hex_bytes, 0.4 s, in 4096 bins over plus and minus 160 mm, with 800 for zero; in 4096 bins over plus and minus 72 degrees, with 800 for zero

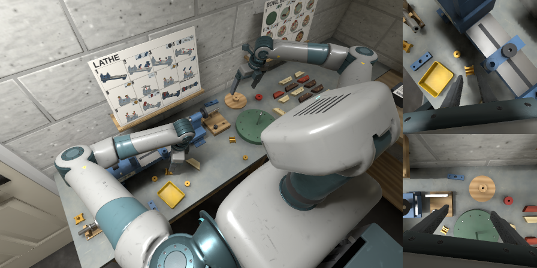R 221 723 793, -12 98 17, 90 4 42, 116. L -122 847 429, -26 97 -2, -8 0 100, 38. Base. Camera 926, 1 82 58, 100 -1 0

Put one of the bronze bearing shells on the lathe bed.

80080080080080080017F7F67FA85C800800800B47800800800
